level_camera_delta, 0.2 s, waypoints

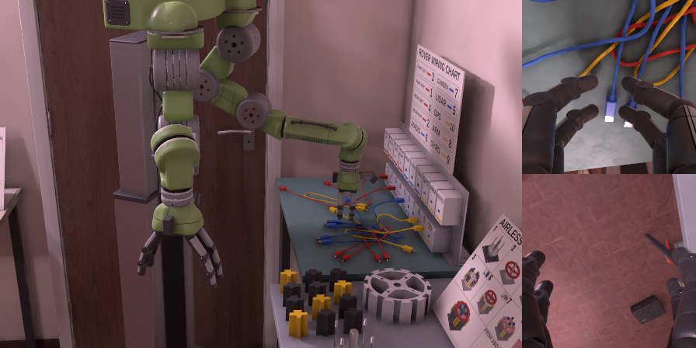R -153 654 1141, 0 100 0, 96 0 -29, 126, tips 18 -74 147, 18 74 147, -18 74 147, -18 -74 147. L 276 878 1903, -1 100 0, -14 0 -99, 23, tips 18 20 147, 18 -19 147, -18 -19 147, -18 19 147. Base. Camera 918, 0 37 93, 100 -1 0

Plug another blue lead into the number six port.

R500500500500500500500 L498505499500503500501t500500500i500500500m500500500r500500500 B500500500
